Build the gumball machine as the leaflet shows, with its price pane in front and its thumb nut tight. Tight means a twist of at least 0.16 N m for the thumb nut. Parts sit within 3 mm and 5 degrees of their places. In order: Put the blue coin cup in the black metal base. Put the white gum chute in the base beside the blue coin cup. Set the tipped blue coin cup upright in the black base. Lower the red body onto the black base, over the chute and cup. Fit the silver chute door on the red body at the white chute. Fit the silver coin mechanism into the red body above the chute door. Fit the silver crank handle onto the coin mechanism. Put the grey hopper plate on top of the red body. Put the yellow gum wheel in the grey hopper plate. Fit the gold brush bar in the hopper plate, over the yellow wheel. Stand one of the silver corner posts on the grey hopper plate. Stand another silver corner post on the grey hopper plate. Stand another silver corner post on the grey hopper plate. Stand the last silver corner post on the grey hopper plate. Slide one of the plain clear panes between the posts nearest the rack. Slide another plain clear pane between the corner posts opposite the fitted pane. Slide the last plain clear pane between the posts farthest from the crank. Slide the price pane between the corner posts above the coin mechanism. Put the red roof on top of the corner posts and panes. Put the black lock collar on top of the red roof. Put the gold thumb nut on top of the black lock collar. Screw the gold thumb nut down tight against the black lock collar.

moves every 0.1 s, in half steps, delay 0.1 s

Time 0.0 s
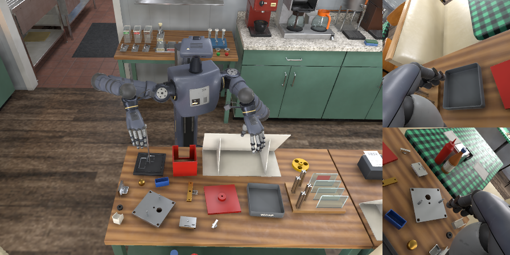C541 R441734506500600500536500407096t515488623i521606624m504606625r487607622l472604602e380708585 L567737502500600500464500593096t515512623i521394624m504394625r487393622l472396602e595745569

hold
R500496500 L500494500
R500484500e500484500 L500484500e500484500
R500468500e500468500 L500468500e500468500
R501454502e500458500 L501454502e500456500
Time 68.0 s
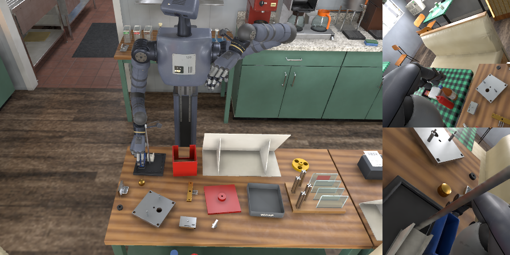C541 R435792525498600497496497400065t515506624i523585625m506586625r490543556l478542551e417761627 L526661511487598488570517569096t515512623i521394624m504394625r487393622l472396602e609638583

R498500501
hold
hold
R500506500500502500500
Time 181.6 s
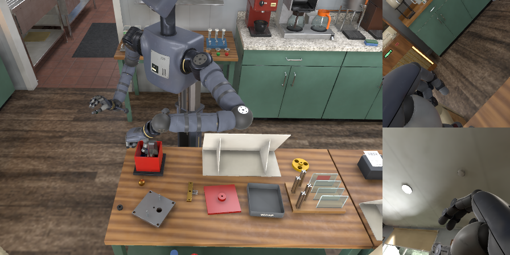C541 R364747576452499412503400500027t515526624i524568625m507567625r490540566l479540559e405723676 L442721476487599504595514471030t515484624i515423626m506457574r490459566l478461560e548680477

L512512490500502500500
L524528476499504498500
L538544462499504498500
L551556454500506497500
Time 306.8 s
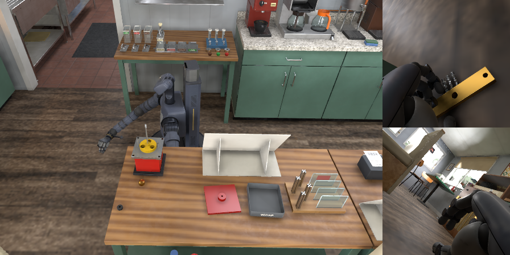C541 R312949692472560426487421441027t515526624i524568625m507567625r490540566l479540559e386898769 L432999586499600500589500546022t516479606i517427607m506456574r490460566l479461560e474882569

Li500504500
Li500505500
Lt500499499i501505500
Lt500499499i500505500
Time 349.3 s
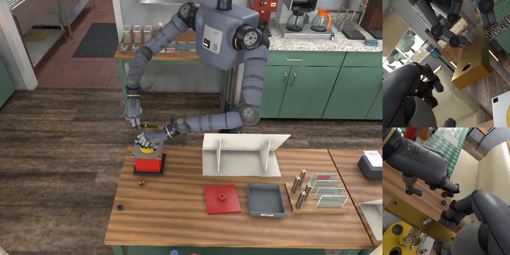C541 R436735527506600497496497400018t516530624i524562625m506562625r490543556l478542551e433693632 L443749502451584478583553517027t516482606i516424607m506456574r490460566l479461560e564698505

hold
hold
hold
R498498501t502528489
R498496501
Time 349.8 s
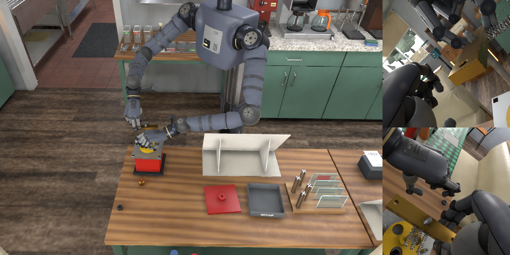C541 R435736527506600497496497400018t516530624i524562625m506562625r490543556l478542551e433693632 L443749502451584478583553517027t516482606i516424607m506456574r490460566l479461560e564698505

R498496501
R498496501
R498498501
R500502500
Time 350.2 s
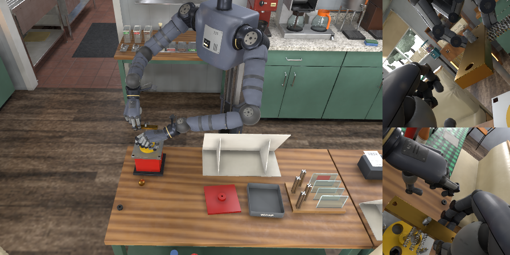C541 R435735527506600497496497400018t516530624i524562625m506562625r490543556l478542551e433693632 L443749502451584478583553517027t516482606i516424607m506456574r490460566l479461560e564698505

R500506500
R500506500
hold
hold
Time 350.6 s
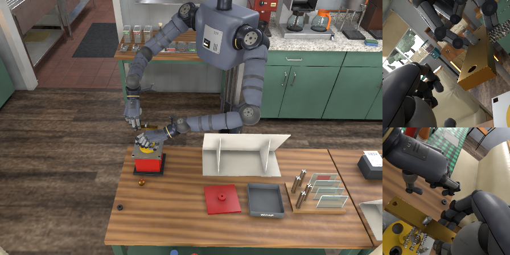C541 R435736527506600497496497400018t516530624i524562625m506562625r490543556l478542551e433693632 L444749502451584478583553517027t516482606i516424607m506456574r490460566l479461560e564698505

hold
R500508500
R499518498
R499528498501500502500 L500500500
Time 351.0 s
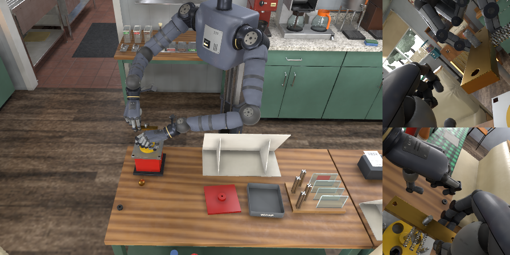C541 R435738527506600497496498400018t516530624i524562625m506562625r490543556l478542551e434694632 L444749502451584478583553517027t516482606i516424607m506456574r490460566l479461560e564698505

R500534500
R500538500
R500536500
R497534500
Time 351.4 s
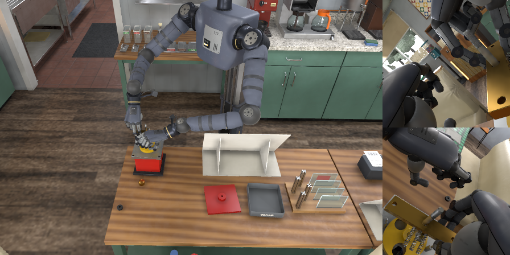C541 R435746527505600498496498400018t516530624i524562625m506562625r490543556l478542551e436696632 L444749502451584478583553517027t516482606i516424607m506456574r490460566l479461560e564698505

R497532500
R497532500
R498532501
R498528501
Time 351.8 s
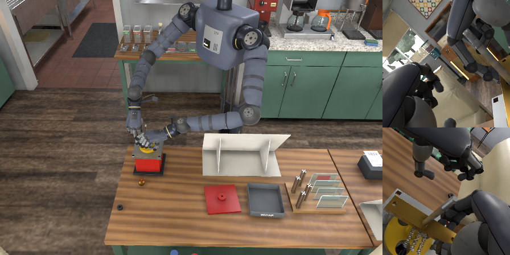C541 R435754527505600498496498400018t516530624i524562625m506562625r490543556l478542551e438698631 L444749502451584478583553517027t516482606i516424607m506456574r490460566l479461560e564698505

R497520500
hold
R498502501
hold
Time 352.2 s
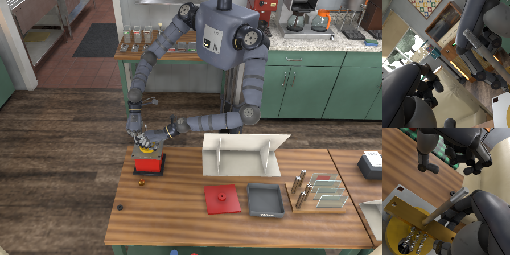C541 R435756527505600498496498400018t516530624i524562625m506562625r490543556l478542551e439699631 L444749502451584478583553517027t516482606i516424607m506456574r490460566l479461560e564698506

hold
R501504502
R503508500
R503510500
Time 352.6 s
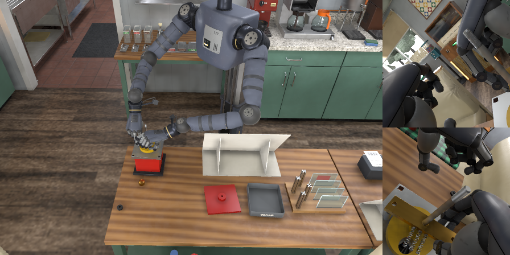C541 R435757527505600498496498400018t516530624i524562625m506562625r490543556l478542551e439699631 L444749502451584478583553517027t516482606i516424607m506456574r490460566l479461560e564698505

R501508502500498500500
R503508500
R502508499
hold
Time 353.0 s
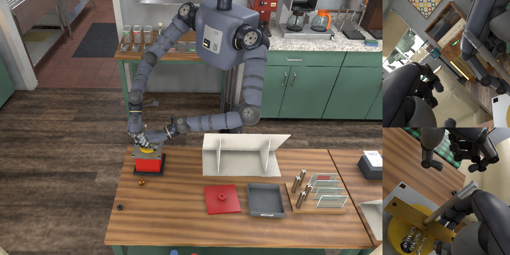C541 R435759527505600498497498400018t516530624i524562625m506562625r490543556l478542551e440700630 L443749502451584478583553517027t516482606i516424607m506456574r490460566l479461560e564698505

hold
R501500502
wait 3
R500504500
R502508499
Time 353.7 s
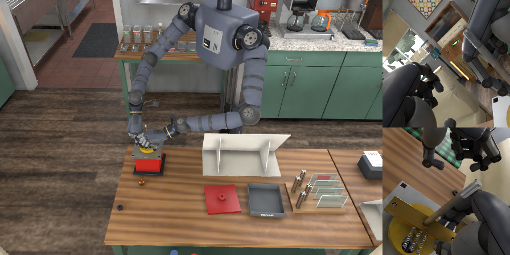C541 R435760527505600498497498400018t516530624i524562625m506562625r490543556l478542551e440700630 L443749502451584478583553517027t516482606i516424607m506456574r490460566l479461560e564698505

R502510499
R500510500
hold
hold
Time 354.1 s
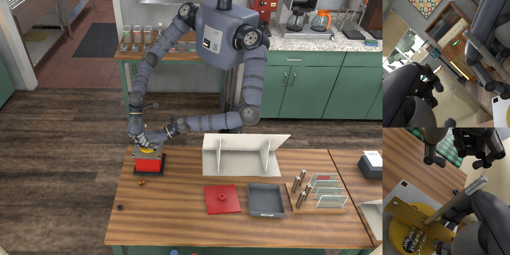C541 R436761527505600498496498400018t516530624i524562625m506562625r490543556l478542551e440700630 L444749502451584478583553517027t516482606i516424607m506456574r490460566l479461560e564698505

R500506500
hold
Rt501522493i498488496m499490496
Rt500508498i499496499m500496499
Rt500499500i500501500m500501500
Rt500498500i500502500m500502500
Rt500497500i500503500m500503500
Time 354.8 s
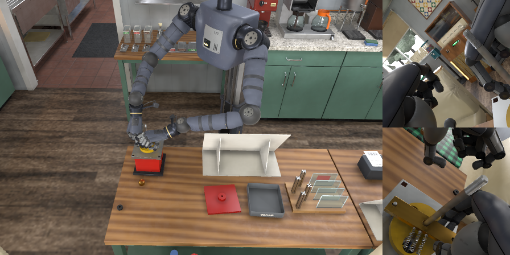C541 R435761526505600498496498400021t515528624i524563625m506564625r490543556l478542551e440700630 L444749502451584478583553517027t516482606i516424607m506456574r490460566l479461560e564698506

Rt500497500i500504500m500504500
Rt500490500i500511500m500511500r500498504l501498502
Rt500492500i500509500m500509500l500499503
Rt500495500r500498507l501498506
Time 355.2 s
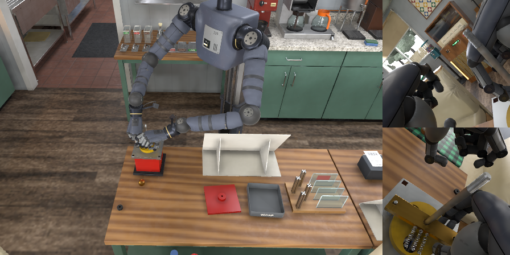C541 R435762527505600498497498400035t515522625i524571625m506571625r490542557l479541552e441701630 L443749502451584478583553517027t516482606i516424607m506456574r490460566l479461560e564698505

Rr500500504
Rr500500503l500500503
Rr500500502l500500502
Rl500500502
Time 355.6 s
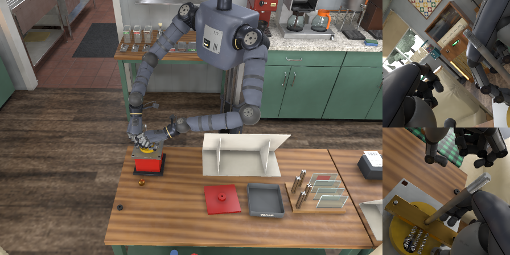C541 R435762527505600498497498400041t515519624i524575625m506575625r490541564l479540558e441701630 L443749502451584478583553517027t516482606i516424607m506456574r490460566l479461560e564698505

Rr500500502
Rr500500502
R500498500l500499501 L503500497
R500486500r500499501 L517496486502498499500
R497472503502500499500 L534492472503496495500
R482464507499502493500e478480508 L553488457505494491500e535456464
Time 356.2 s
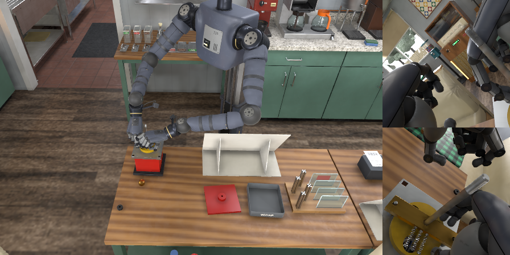C541 R435760527505600498497498400041t515519624i524575625m506575625r490540566l479539560e440700630 L446749500452585478583552518027t516482606i516424607m506456574r490460566l479461560e567696503

R464464516499502486500 L566488445508492488500
R452474526498500481500 L577494443507490487500
R445488534499500480500 L584500451507490487500
R446498541500502477500 L586498457508486488500
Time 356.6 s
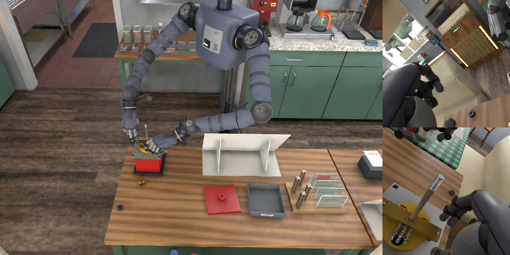C541 R428754531516599497496498400041t515519624i524575625m506575625r490540566l479539560e435696634 L462747489461590480586543526027t516482606i516424607m506456574r490460566l479461560e578685496

R449504546499502473500 L586496460508484491500e558458487
R455514549497502471500 L586500460509482492500
R458522549497502471500 L583506456509480492500
R464532547499502473500 L584508458508482491500
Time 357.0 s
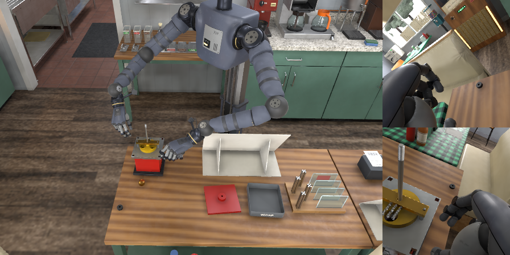C541 R417755541536593495494497400041t515519624i524575625m506575625r490540566l479539560e434696637 L481747479469593482585535540027t516482606i516424607m506456574r490460566l479461560e591677495

R468534543500502477500 L587506458507482492500
R478530536499502483500 L587504458507482492500
R486522527500500487500 L588504463508482494500
R491512515501500494500 L591504463508482494500
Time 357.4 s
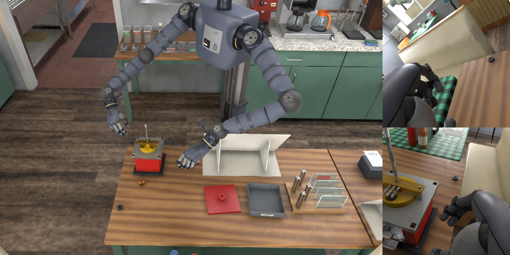C541 R412762550550586494492497400041t515519624i524575625m506575625r490540566l479539560e435696633 L500748470478596483580528553027t516482606i516424607m506456574r490460566l479461560e603670496

L595506465508482491500e543456506
R500500500500500500500 L594506471508480491500
L591506476508480491500
L591508479509482492500
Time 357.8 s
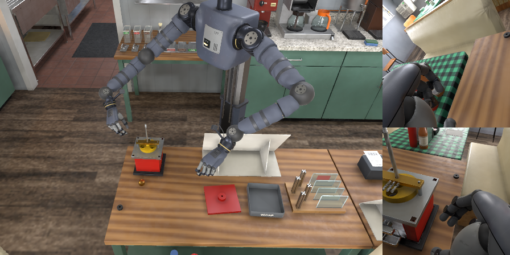C541 R411763551552585494492497400041t515519624i524575625m506575625r490540566l479539560e435696633 L522750463485598486573520566027t516482606i516424607m506456574r490460566l479461560e613661498

L593508479508480494500
L596510485506478495500
L597510494506476495500
L599506492506474495500
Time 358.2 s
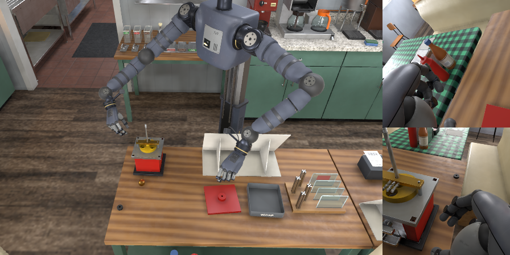C541 R411763551552585494492498400041t515519624i524575625m506575625r490540566l479539560e435696633 L543752459491599490562513578027t516482606i516424607m506456574r490460566l479461560e620653501

R501500502 L600502487505474496500
L599500490506476498500
L599500492506476498500
L599502495505476496500
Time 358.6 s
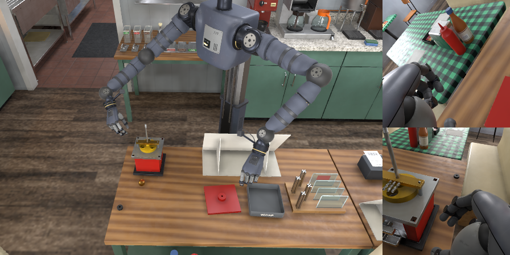C541 R411763551552585494492498400041t515519624i524575625m506575625r490540566l479539560e435696633 L565752457495600494546508589027t516482606i516424607m506456574r490460566l479461560e625644505

L597506499506476495500
L597510502507474497500
L597510502506474498500
L597510499505476496500
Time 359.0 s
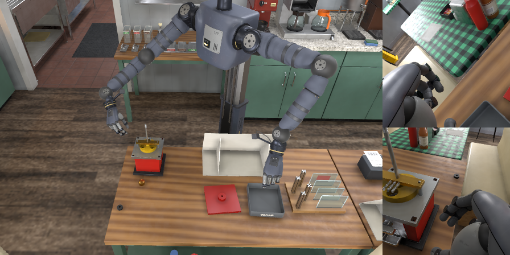C541 R411763551552585494492498400041t515519624i524575625m506575625r490540566l479539560e435696633 L587754457498600498528503596027t516482606i516424607m506456574r490460566l479461560e628638507

R500500500 L596508498503478497500
L594512499502482499500
L594518502502484499500
L595524506502484499500
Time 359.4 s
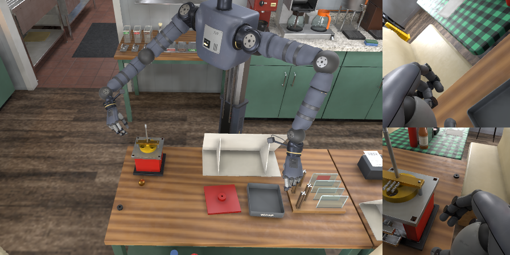C541 R411763551552585494492498400041t515519624i524575625m506575625r490540566l479539560e435696633 L608756457500600500513500599027t516482606i516424607m506456574r490460566l479461560e629636509

L592528506500486500500
L568522505500490500500
L542512502499492498500e509512508
Re498500501 L530508502499494498500
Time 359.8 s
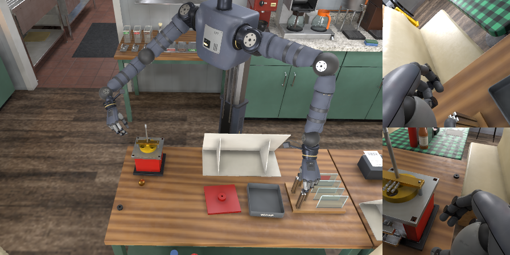C541 R411762551552585494492497400041t515519624i524575625m506575625r490540566l479539560e435696633 L625761458500600500504500600027t516482606i516424607m506456574r490460566l479461560e630640509

L515504503
hold
hold
hold
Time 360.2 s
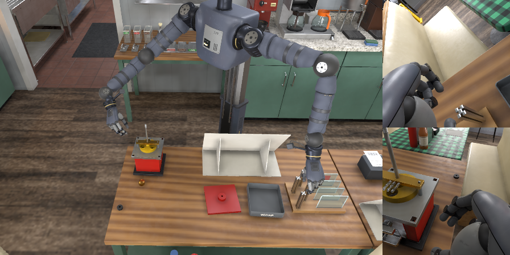C541 R411763551552585494492497400041t515519624i524575625m506575625r490540566l479539560e435696633 L628762458500600500502500600027t516482606i516424607m506456574r490460566l479461560e631640510

hold
Lt501502504i499497506
Lt502509512i498488514
Lt501519517i498477516
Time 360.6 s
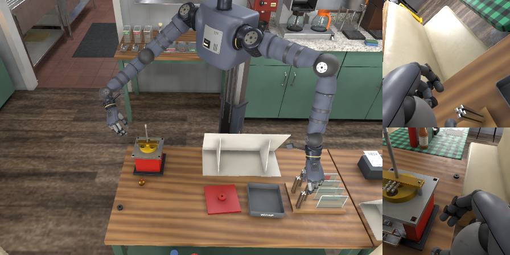C541 R411763551552585494492498400041t515519624i524575625m506575625r490540566l479539560e435696633 L628762458501600500502500600032t517484611i515419614m506456574r490460566l479461560e631640510

Lt498526513i500476510
Lt498521505
Lt499511500i501494499
R500500500 Lt499505499
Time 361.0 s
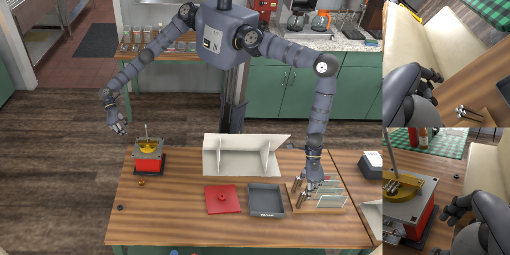C541 R411763551552585494492498400041t515519624i524575625m506575625r490540566l479539560e435696633 L628762458501600500502500600070t516510623i515395624m506456574r490460566l479461560e631640510

hold
Lt500501500
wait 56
L499498498
L495498494500502500500
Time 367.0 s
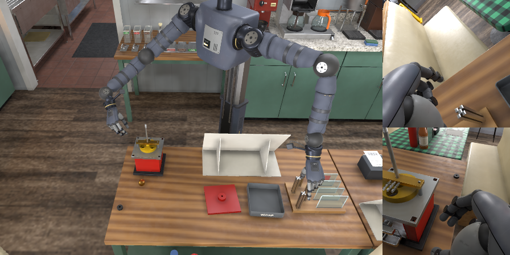C541 R411763551552585494492498400041t515519624i524575625m506575625r490540566l479539560e435696633 L628762458501600500502500600072t515512623i515395623m506456574r490460566l479461560e631640510

L487498487497504500500
L478498482496506498500
L471498477496506498500
L465498472493508498500
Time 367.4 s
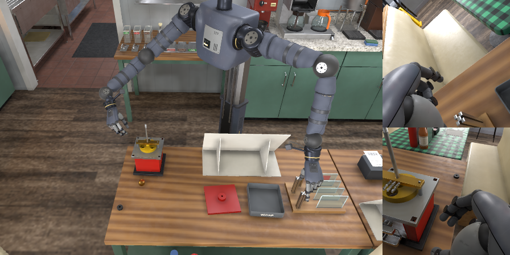C541 R411763551552585494492498400041t515519624i524575625m506575625r490540566l479539560e435696633 L624762455501600498505502600072t515512623i515395623m506456574r490460566l479461560e630641509

L458496467493510498500
L451496465493510498500
L446496464492512496500
L440496461489512496500
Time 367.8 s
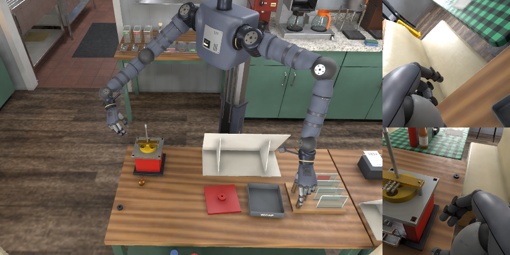C541 R411763551552585494492498400041t515519624i524575625m506575625r490540566l479539560e435696633 L614761447503600493513507599072t515512623i515395623m506456574r490460566l479461560e628644507

L435496460489512496500
L432498463492512496500
L428498465492512496500
L428498468492510496500
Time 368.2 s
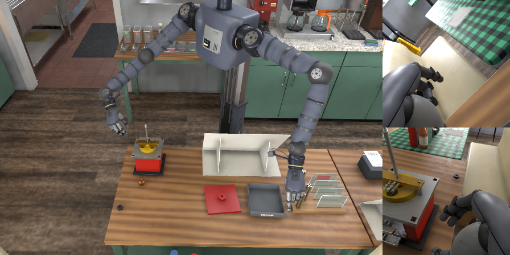C541 R411763551552585494492498400041t515519624i524575625m506575625r490540566l479539560e435696633 L600761438505599485522513597072t515512623i515395623m506456574r490460566l479461560e624649503

L429498472493508498500e485530491
Re500500500 L430500477495508497500e489534496
L434500481496508495500
L435506483497506497500e487544500
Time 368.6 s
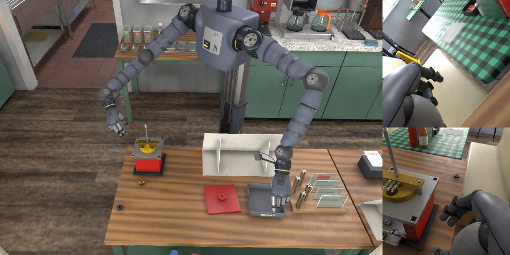C541 R411762551552585494492498400041t515519624i524575625m506575625r490540566l479539560e435696633 L585760432506598480529517594072t515512623i515395623m506456574r490460566l479461560e621655502

L438506486500506497500e491546505
L451502490502504496500e494538505
L457502494503502497500e495540507
L465502498504502499500e498540510
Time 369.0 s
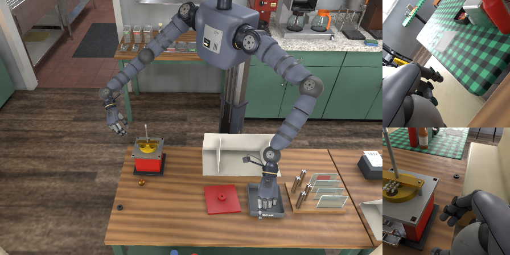C541 R411763551552585494492498400041t515519624i524575625m506575625r490540566l479539560e435696633 L572762430508598481532515593072t515512623i515395623m506456574r490460566l479461560e619665503

L476502499506502498500e498538514
L486504501507502499500e501538517
L493504503510502500500e506536521
L501504504510502500500e508536522
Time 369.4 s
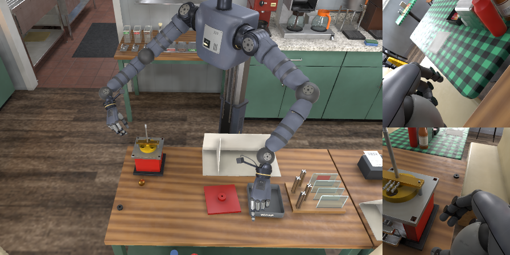C541 R411763551552585494492498400041t515519624i524575625m506575625r490540566l479539560e435696633 L568762430509599487534510594072t515512623i515395623m506456574r490460566l479461560e619673507

L509502505508502501500e510532525
L518500506508502501500e511530527
L525500506510502502500e513528528
L531500506508502504500e514524530
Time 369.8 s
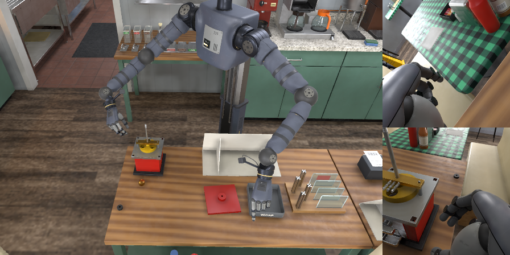C541 R411763551552585494492498400041t515519624i524575625m506575625r490540566l479539560e435696633 L570763432508600494535503594072t515512623i515395623m506456574r490460566l479461560e622679512

L535498505505502503500e514522530
L538496506505502503500e514520530
L541494506505502503500e515516529
L541492506504502505500e514514527
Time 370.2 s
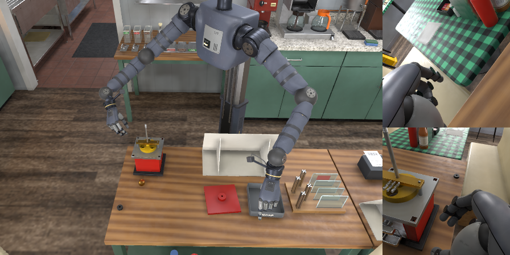C541 R411763551552585494492498400041t515519624i524575625m506575625r490540566l479539560e435696633 L578762433505600499536499593072t515512623i515395623m506456574r490460566l479461560e625684519

L541492506e514512527
L541492506503500503500e513510526
L539492504e512506521
L535492502500502503500e511504520
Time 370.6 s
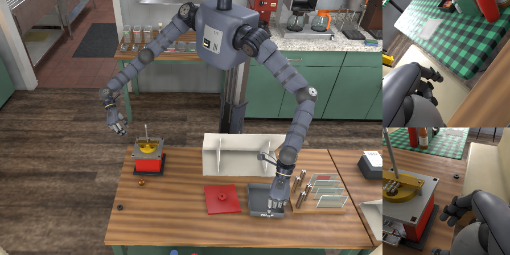C541 R411763551552585494492497400041t515519624i524575625m506575625r490540566l479539560e435696633 L587760434502600501537498593072t515512623i515395623m506456574r490460566l479461560e628686524

L531492503
L525494503498500501500e507504515
L520494502
L512496503
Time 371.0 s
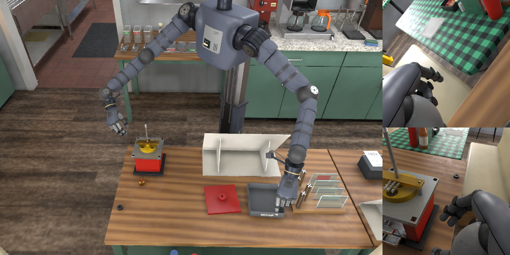C541 R411763551552585494492498400041t515519624i524575625m506575625r490540566l479539560e435696633 L594759435500600500537500593072t515512623i515395623m506456574r490460566l479461560e630686528

L506496501
hold
hold
hold
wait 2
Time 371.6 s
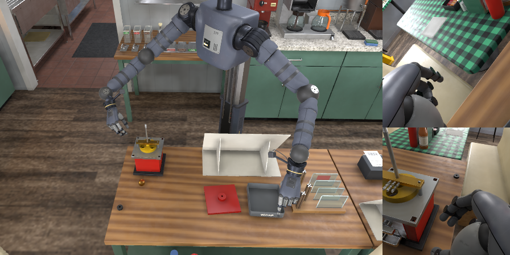C541 R411763551552585494492498400041t515519624i524575625m506575625r490540566l479539560e435696633 L595758435500600500537500593072t515512623i515395623m506456574r490460566l479461560e631686528

hold
L512500511500496500500t500493501i500514502
L523502525500492500500t500489501i500519502
L538504541500488500500t499487501
L553504550500484500500t499487500i500513500
